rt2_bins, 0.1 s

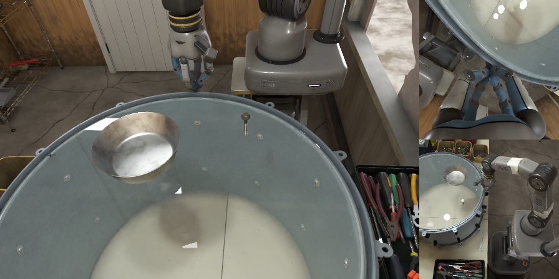R 301 -202 377, 0 0 -100, -17 -99 0, 4, tips 0 -9 124, 10 0 125, 0 8 123, -9 0 123. Camera 822 -83 751, -68 -13 -72, -11 99 -8

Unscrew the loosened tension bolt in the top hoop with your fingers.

0 128 128 128 126 128 171 250 128 128 128 128 128 128 128 128 128 128 128 128
